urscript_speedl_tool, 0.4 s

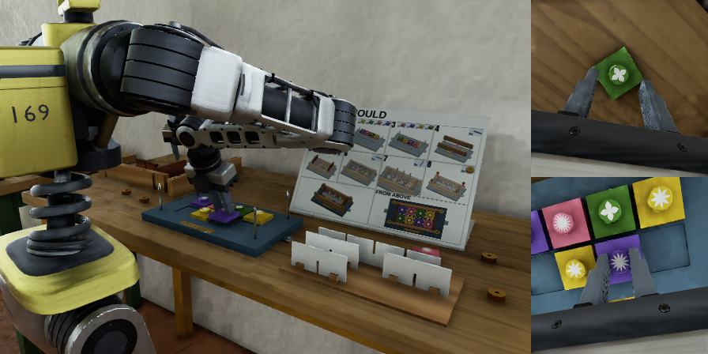R -97 337 881, 22 92 32, 82 0 -57, 23. L -287 344 1405, 5 92 39, 99 0 -12, 48. Base. Camera 1233, 0 29 96, 100 0 0

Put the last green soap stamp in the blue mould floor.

speedl(in_tool([-0.011, 0.000, 0.026, 0.00, 0.00, 0.00]), a=5) # right
rq_move(223) # right
speedl(in_tool([0.000, 0.001, 0.052, 0.00, 0.00, 0.01]), a=5) # left
rq_move(143) # left
set_base([0.000, 0.000, 0.000])
